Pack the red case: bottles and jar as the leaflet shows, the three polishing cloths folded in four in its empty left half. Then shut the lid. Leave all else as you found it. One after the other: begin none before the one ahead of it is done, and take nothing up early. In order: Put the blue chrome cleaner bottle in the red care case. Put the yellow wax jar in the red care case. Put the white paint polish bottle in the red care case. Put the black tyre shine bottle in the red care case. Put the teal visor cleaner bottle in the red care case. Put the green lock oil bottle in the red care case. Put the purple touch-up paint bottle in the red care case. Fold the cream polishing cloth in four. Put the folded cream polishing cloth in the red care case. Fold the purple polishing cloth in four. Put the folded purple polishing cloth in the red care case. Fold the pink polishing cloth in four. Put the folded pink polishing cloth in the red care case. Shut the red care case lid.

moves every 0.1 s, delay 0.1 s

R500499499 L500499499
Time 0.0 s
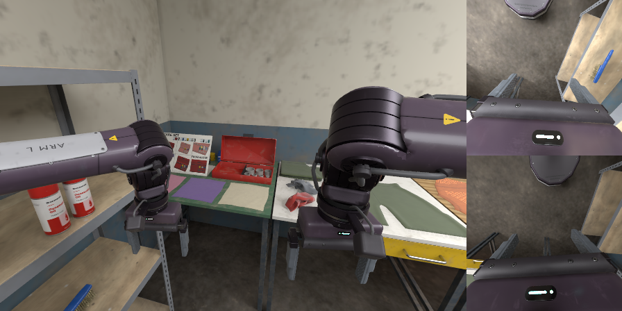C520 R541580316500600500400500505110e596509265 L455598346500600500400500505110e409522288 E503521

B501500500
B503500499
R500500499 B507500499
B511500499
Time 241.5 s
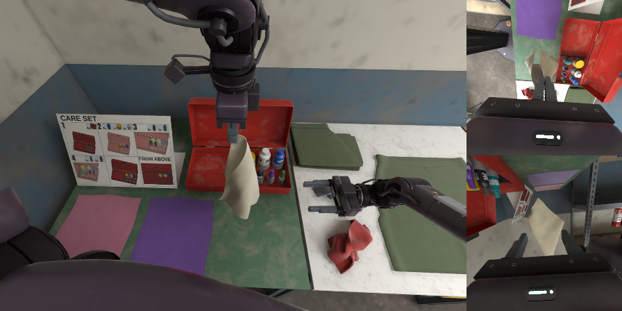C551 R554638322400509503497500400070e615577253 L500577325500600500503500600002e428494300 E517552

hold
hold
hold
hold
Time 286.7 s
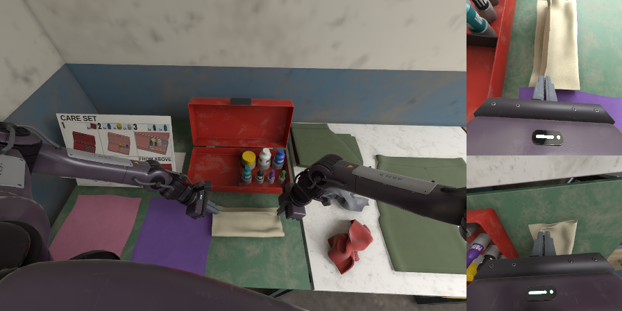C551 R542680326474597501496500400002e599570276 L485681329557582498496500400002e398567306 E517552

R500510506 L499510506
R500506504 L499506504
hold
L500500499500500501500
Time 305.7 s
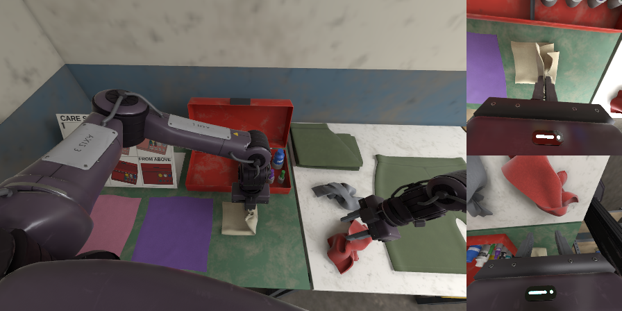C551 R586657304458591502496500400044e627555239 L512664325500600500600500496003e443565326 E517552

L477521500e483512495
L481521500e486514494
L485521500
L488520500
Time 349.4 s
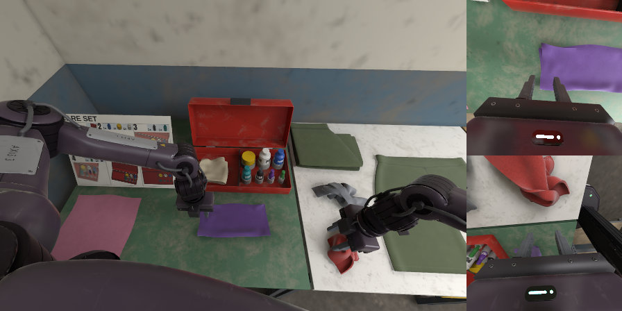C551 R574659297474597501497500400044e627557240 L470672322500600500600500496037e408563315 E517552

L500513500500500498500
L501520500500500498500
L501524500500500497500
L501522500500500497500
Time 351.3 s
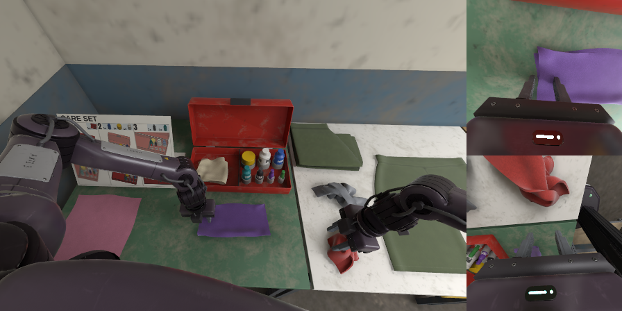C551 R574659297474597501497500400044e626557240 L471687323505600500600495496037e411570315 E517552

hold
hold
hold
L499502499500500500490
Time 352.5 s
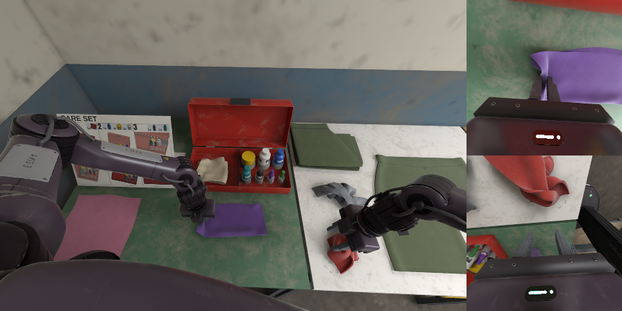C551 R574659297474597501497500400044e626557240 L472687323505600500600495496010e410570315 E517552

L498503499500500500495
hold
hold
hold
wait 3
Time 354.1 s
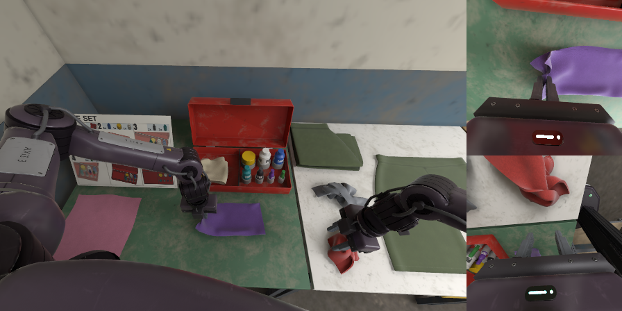C551 R574658297474597501497500400044e627557240 L473677323500600500600500496006e412566317 E517552

L509487499
L508490499
L505494499
L502497499
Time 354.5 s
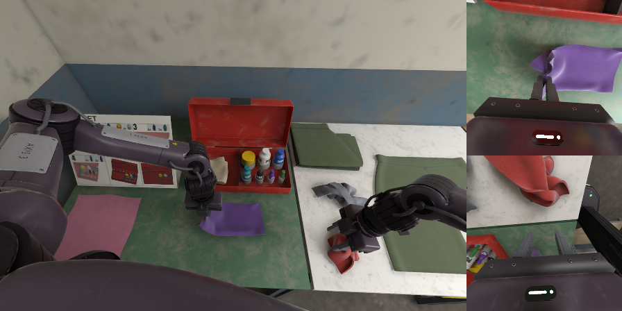C551 R574658297474597501497500400044e627557240 L477672323499600500600501496006e414564318 E517552

hold
hold
hold
L503497500
L507494500500500499500
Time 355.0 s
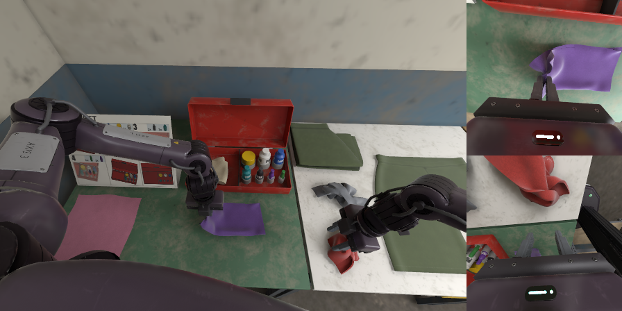C551 R574658297474597501497500400044e627557240 L478671323499600500600501496006e415564319 E517552

L511490500
L514488499
L519486499
L521486499
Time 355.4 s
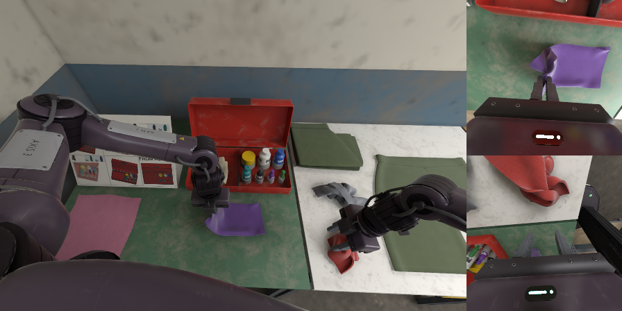C551 R574658297474597501497500400044e627557240 L484667323500600500600500496006e417563320 E517552

L524488500
L527492500
L528497500
L529503499e531502507
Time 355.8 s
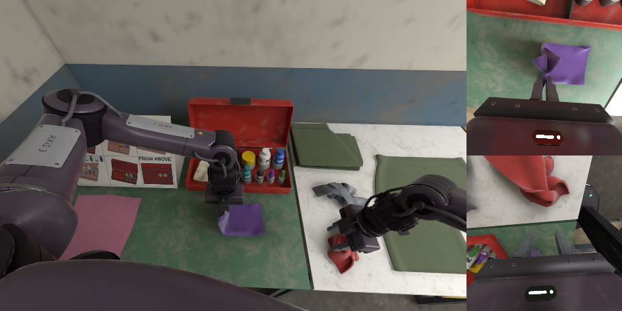C551 R574658297474597501497500400044e626557240 L495663323500600500600500496006e426563324 E517552

L529510499
L529515500
L525520499
L521521499
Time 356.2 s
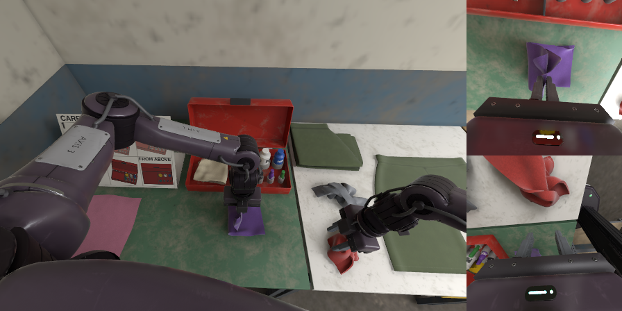C551 R574659297474597501497500400044e626557240 L508668323500600500600500496006e440566326 E517552

L516521499
L514520499
L511519499
L508516500
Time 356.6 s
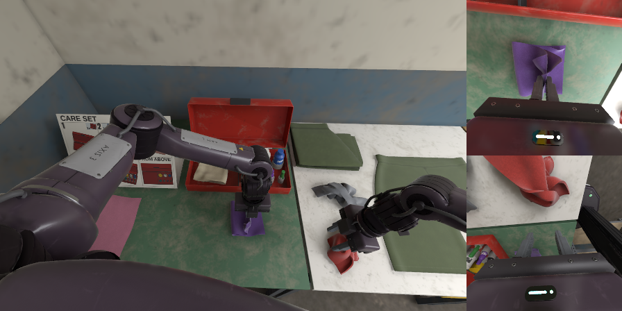C551 R574659297474597501497500400044e626557240 L515678323500600500600500496006e450572324 E517552

L505512499
L503508499
L501504499
hold
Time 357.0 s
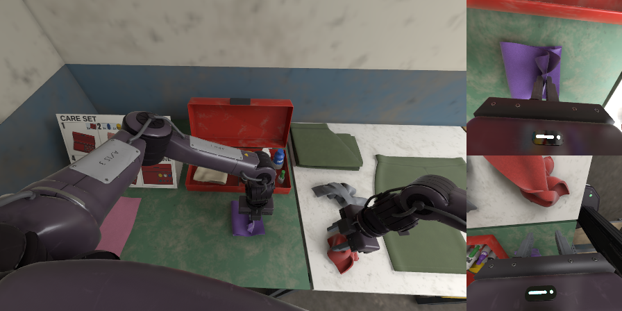C551 R574659297474597501497500400044e626557240 L518683323500600500600500496006e454576323 E517552

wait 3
L500500500500500500511
L501501500500500500517
L501501499
L501501499501500500524
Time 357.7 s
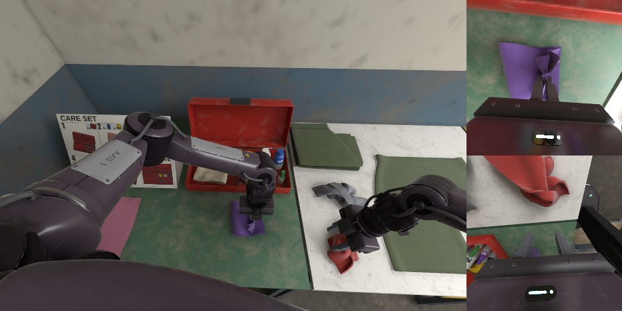C551 R574659297474597501497500400044e626557240 L519683323500600500600500496006e455576322 E517552

L502500499
L502500499
L504500499
L507500499
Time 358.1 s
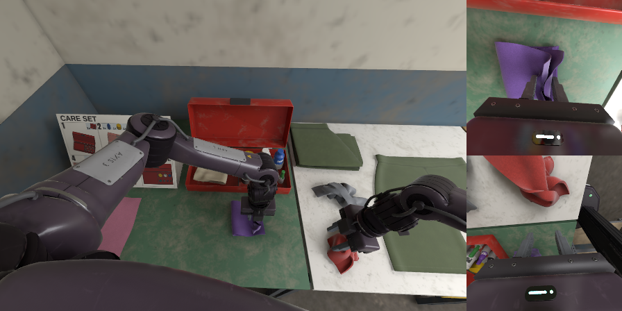C551 R574659297474597501497500400044e626557240 L520684323500600501600500496030e456576322 E517552

L511500499500500500497
L514500499500500500509
L515501498500500499490
L514501498
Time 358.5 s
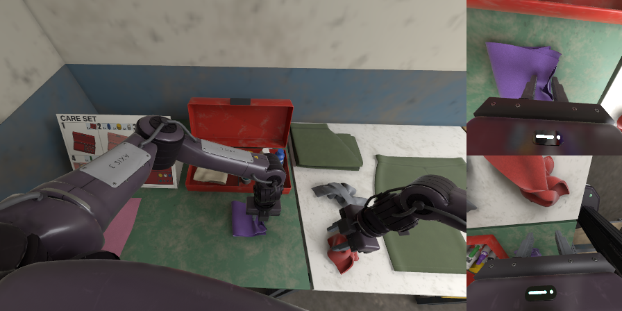C551 R574659297474597501497500400044e626557240 L525684323500600500600501496030e461577321 E517552

L511500499500500500515
L508498499500500500505
L504494499
L499490500500500500516
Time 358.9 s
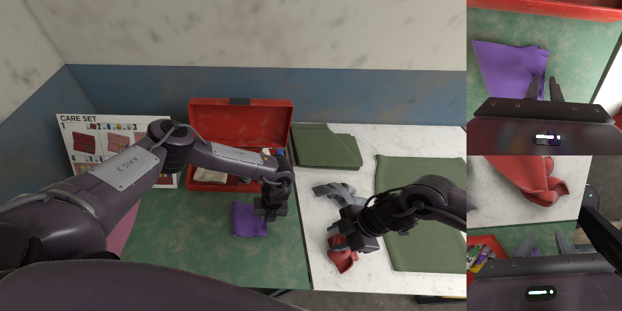C551 R574659297474597501497500400044e626557240 L530684323500600500600500496021e466578319 E517552

L496485500
L493481500500500500503
L488481500
L484484500500500500512
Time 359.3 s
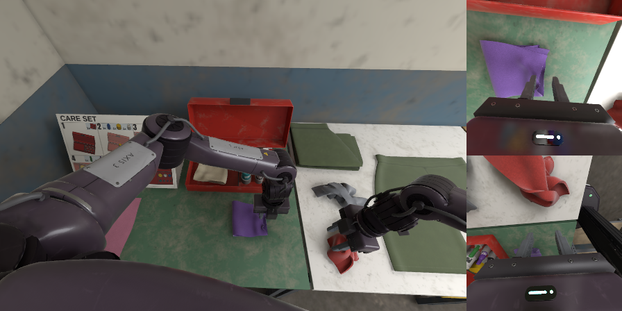C551 R574659297474597501497500400044e626557240 L529678323500600500600500496032e463575321 E517552

L487488500
L490491500
L494495500
L497498500
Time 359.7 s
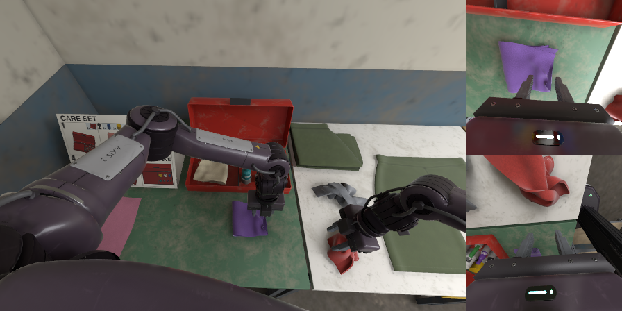C551 R574658297474597501497500400044e626557240 L524673323500600500600500496044e458572323 E517552

hold
hold
hold
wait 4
L498505499500500501500
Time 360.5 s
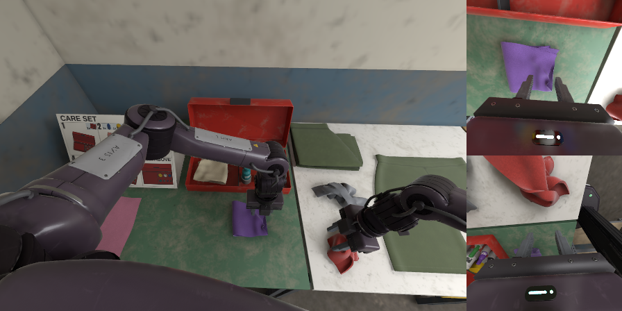C551 R574659297474597501497500400044e626557240 L524672323500600500600500496044e457572324 E517552

L499511500500500502503
L500517500500500503500
L501521499500500503505
L500519499500500503500
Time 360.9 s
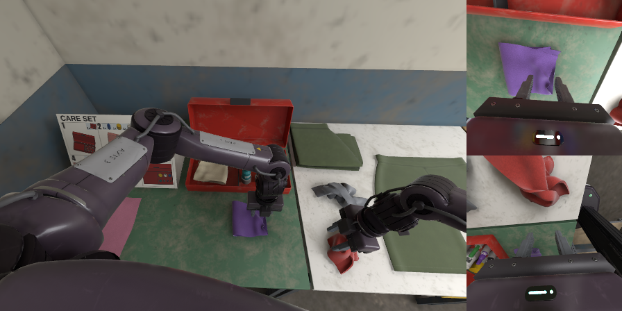C551 R574658297474597501497500400044e626557240 L524677324497600500600503496044e460574322 E517552

L499513500
L499510500
L498509499501500500500
L499507499
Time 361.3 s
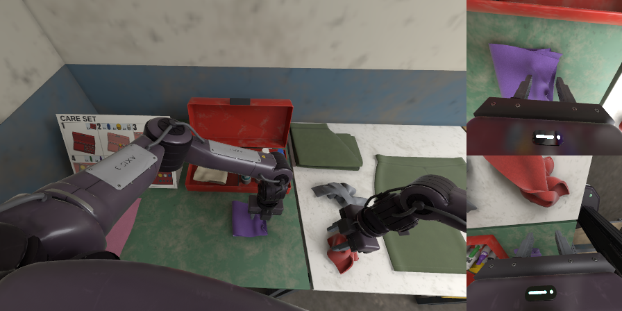C551 R574659297474597501497500400044e626557240 L524684324494600500600506496049e464578320 E517552

L499505499500500500500
L499503499
L499503500500500500497
L499502500500500500490
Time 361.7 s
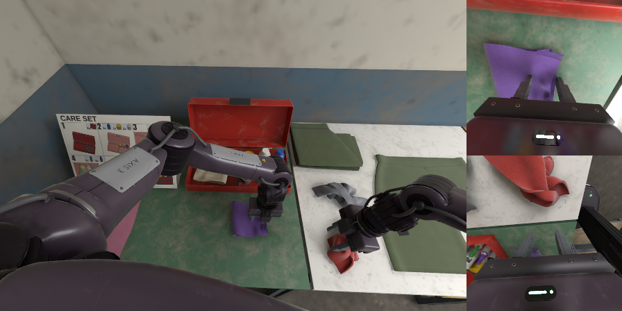C551 R574659297474597501497500400044e626557240 L524687324494600500600506496049e465579319 E517552

L498502500500500500490
L499502500500500500490
L498502500500500500505
hold
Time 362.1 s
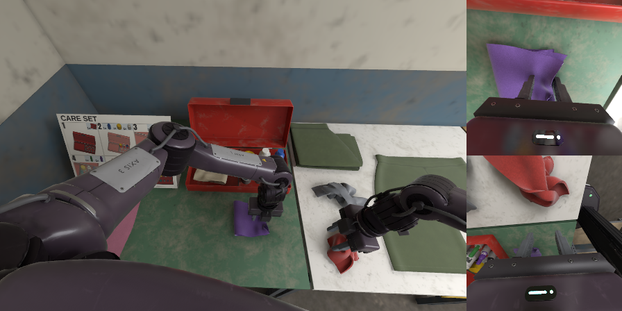C551 R574659297474597501497500400044e626557240 L524687324493600500600507496039e466579319 E517552

hold
hold
L502502499
hold
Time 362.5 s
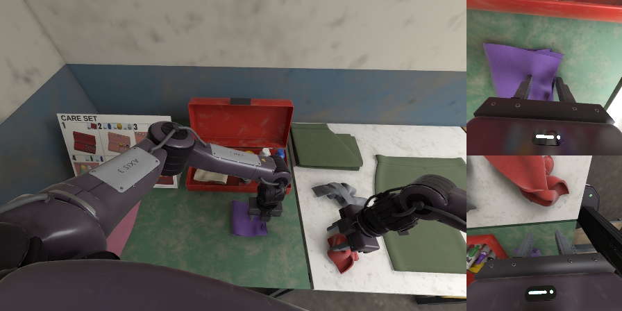C551 R574658297474597501497500400044e627557240 L524687324494600500600506496049e466579319 E517552

hold
hold
hold
L501502499500500500492
hold
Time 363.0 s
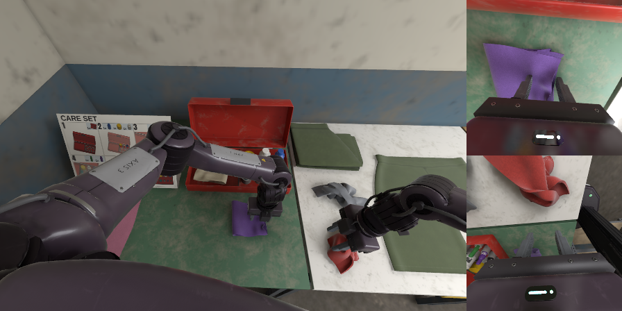C551 R574659297474597501497500400044e626557240 L524687324494600500600506496049e466579319 E517552

hold
hold
hold
hold
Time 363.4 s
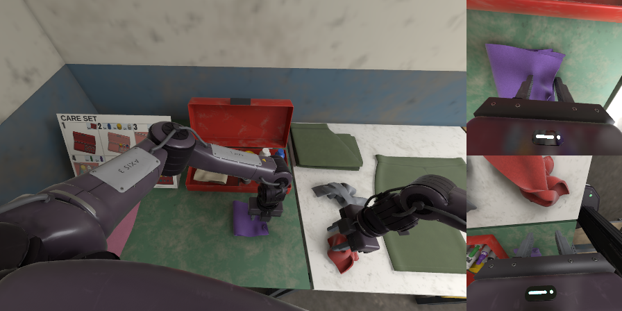C551 R574658297474597501497500400044e627557240 L524687324494600500600506496045e466579319 E517552

hold
hold
L499501499500499500492
hold
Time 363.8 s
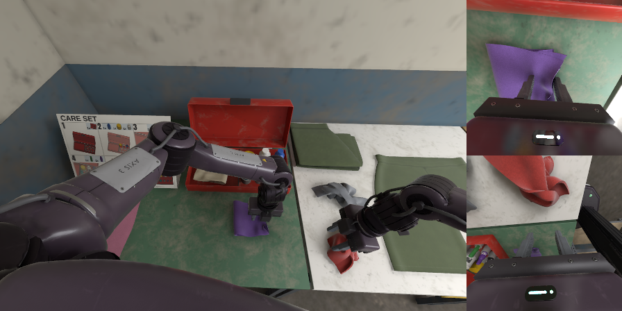C551 R574659297474597501497500400044e626557240 L524687324493600500600507496035e466579319 E517552

L499502499
hold
L498501499500500499492
hold
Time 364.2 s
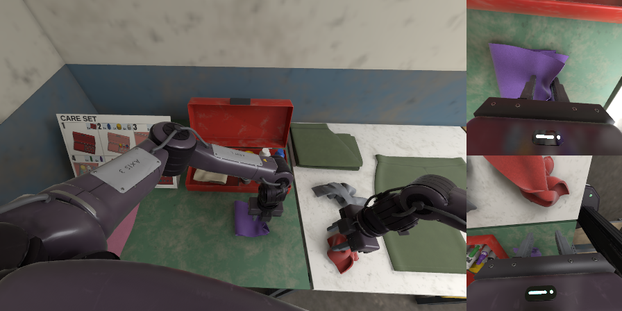C551 R574658297474597501497500400044e626557240 L524687324493600500600507497027e466579319 E517552

L499502499500500499497
hold
L499502499500500500493
hold
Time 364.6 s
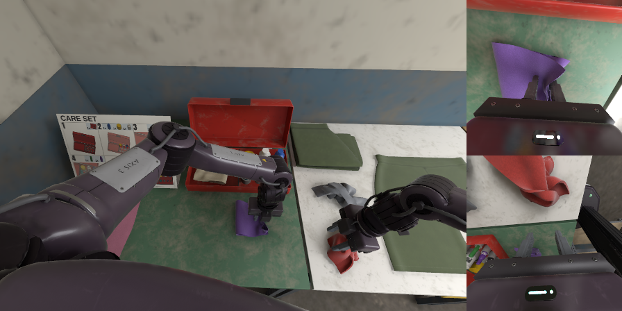C551 R574658297474597501497500400044e626557240 L524687324493600500600507497018e466579319 E517552

hold
hold
L499502499500500499491
hold
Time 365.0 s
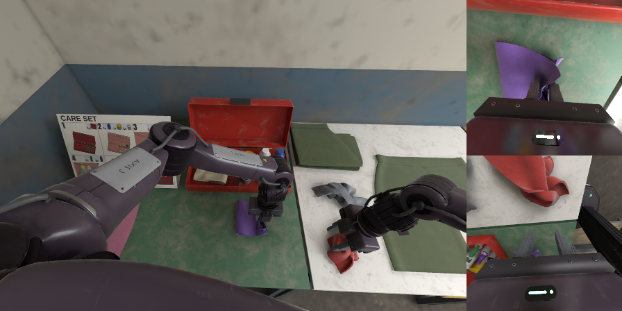C551 R574659297474597501497500400044e626557240 L524687324493600500600507497012e466579319 E517552

hold
hold
L499503499500500500495
L499503499500500500495
hold
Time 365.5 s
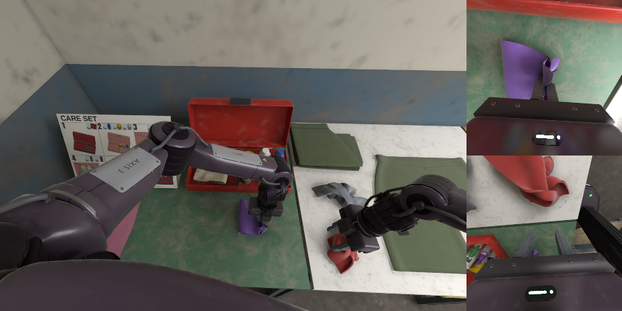C551 R574659297474597501497500400044e626557240 L524687324493600500600507497004e466579319 E517552

hold
hold
L499503499500500499490
hold
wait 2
